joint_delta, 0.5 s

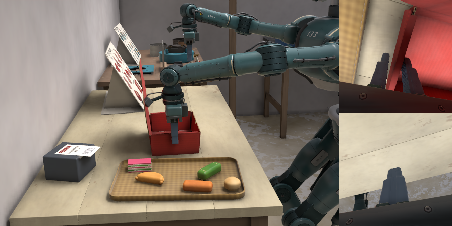R joints 99 45 -81 73 -89 106 -150, 543 -314 214, 0 0 -100, -3 -100 0, 0. L joints 95 28 -110 49 -75 80 -157, 619 281 57, 0 1 -100, 7 -100 -1, 22. Torso joints 324. Base. Camera 604 1553 538, 2 -96 -30, -100 -1 -4

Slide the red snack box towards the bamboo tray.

R500501500501500500500500 L539505510508504541503500 B500500500
